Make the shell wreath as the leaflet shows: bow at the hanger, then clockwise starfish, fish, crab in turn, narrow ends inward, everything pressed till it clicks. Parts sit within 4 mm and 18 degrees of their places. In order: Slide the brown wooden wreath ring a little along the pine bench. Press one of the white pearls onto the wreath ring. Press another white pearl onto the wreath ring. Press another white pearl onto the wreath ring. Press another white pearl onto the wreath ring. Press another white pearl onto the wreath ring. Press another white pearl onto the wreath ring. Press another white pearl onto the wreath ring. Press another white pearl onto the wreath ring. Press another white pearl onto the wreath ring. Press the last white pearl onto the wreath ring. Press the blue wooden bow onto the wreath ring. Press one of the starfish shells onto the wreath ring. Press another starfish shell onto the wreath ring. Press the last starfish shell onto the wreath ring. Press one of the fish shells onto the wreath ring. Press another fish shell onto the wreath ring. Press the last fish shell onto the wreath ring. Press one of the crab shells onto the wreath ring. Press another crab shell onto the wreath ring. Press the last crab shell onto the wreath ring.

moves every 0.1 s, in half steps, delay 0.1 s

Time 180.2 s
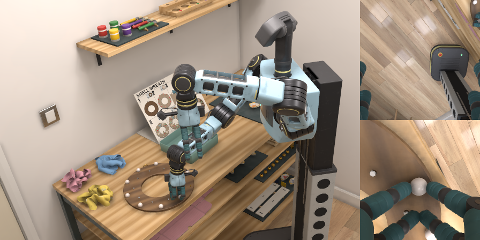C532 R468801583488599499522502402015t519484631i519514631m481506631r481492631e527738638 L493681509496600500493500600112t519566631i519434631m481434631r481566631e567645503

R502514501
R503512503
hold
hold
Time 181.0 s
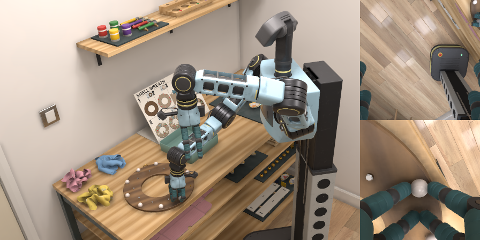C532 R468803582488599500522502402016t518483631i519515631m481506631r481492630e527738637 L493681509496600500493500600112t519566631i519434631m481434631r481566631e567645503

R501448508t500496500i500504500m500504500r500496500
R504424527500508500500t500492500i500508500m500512500r500488500
R509418553500514500500t500495500m500515500r500486500
R511428586500522500500
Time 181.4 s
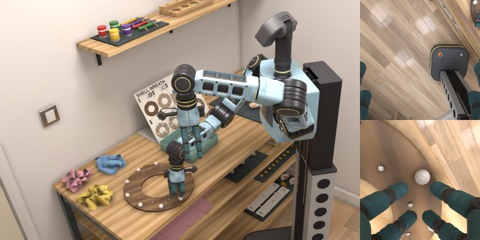C532 R468794584488599500520502402026t518478631i519520631m481513631r481486631e527739640 L493681509496600500493500600112t519566631i519434631m481434631r481566631e567645503

R514448611500528500500i500502500
R518468627501530498500e525546587
R524482637501532498500
R528492638503532500500m500501500
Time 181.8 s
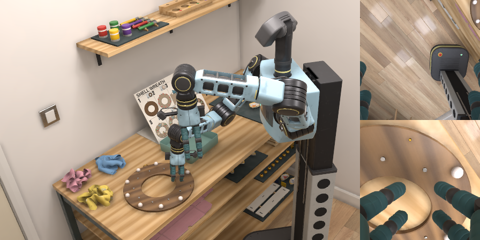C532 R471786602488599501505501400030t518477631i519523631m481522631r481477631e529746653 L493681509496600500493500600112t519566631i519434631m481434631r481566631e567645503

R531500637503532500500
R534502637503530500500
R535500636501530498500
R536498637503532497500
